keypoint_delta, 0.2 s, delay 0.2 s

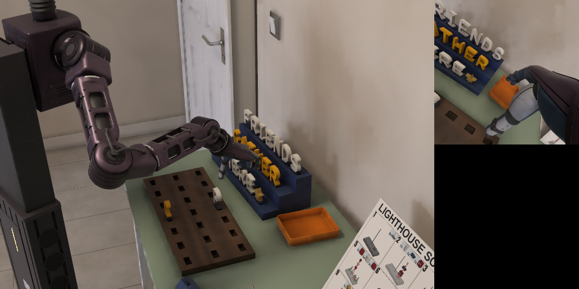R 21 840 1361, -1 99 15, 92 -4 38, 81, tips 12 -10 103, 20 89 104, 6 89 105, -8 34 55, -18 32 49. Base. Camera 1063, -2 48 87, 100 4 0

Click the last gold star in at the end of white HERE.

done
